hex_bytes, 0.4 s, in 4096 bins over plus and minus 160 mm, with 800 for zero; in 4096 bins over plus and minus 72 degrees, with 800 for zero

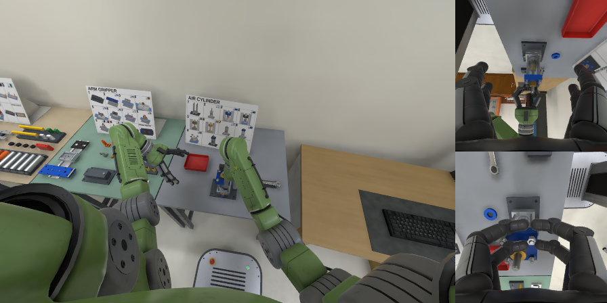R 19 695 331, -1 100 0, -14 0 -99, 2, tips 18 -10 129, 18 8 129, -18 13 131, -18 -13 130. L -216 646 379, 64 76 -10, 15 0 99, 126, tips 18 74 147, 18 -74 147, -18 -74 147, -18 74 147. Base. Camera 847, 0 81 59, 100 0 0

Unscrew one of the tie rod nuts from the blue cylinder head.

7FD8018047FF801814E1C80080080080080080080080F8018007F4800800800800800800800000800800800800800800800800800800800800800800800
